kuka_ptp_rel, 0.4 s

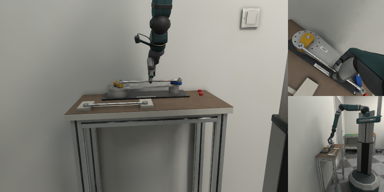R joints 64 72 90 -5 14, 319 -478 932, 3 27 -96, 24 -94 -26, 6, tips 16 32 124, 16 62 125, 6 44 68. Torso joints 936. Base. Camera 154 378 1083, 22 -94 -25, -98 -22 -2

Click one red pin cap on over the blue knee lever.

PTP_REL {A1 0.21, A2 -0.51, A3 0.65, A4 -0.39, A5 0.02}
GRIP(6.2)
SET_middle({middle_x 0.0, middle_y -0.1, middle_z 3.8})
